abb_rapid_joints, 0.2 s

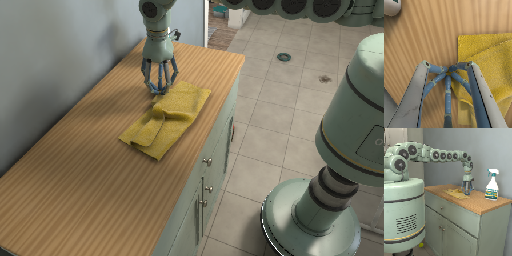R joints 77 32 5 -3 1 31 -107, 105 -675 922, 1 -9 -100, 93 36 -3, 14, tips 0 -12 192, 12 -4 191, 9 12 191, -8 11 192, -11 -4 192. Torso joints 233. Camera 703 -298 1484, -62 -27 -74, -38 93 -3
MoveAbsJ [76.8,31.9,4.7,-3.1,1.0,30.6,-107.2], vmax, fine, tool0;
g_MoveTo 14.3;
Set_thumb [0.0,-11.6,191.6];
Set_index [12.1,-3.9,191.1];
Set_middle [8.7,12.0,191.5];
Set_ring [-8.1,11.1,191.9];
Set_little [-11.2,-3.6,191.8];
Set_torso [233.4];

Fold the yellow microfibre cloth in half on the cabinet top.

MoveAbsJ [76.9,32.2,4.6,-3.3,1.0,30.6,-107.2], vmax, fine, tool0;
g_MoveTo 0.0;
Set_thumb [0.0,-6.6,191.6];
Set_index [8.1,-2.9,192.1];
Set_middle [9.1,11.5,191.4];
Set_ring [-4.6,6.8,191.9];
Set_little [-6.2,-1.6,191.8];
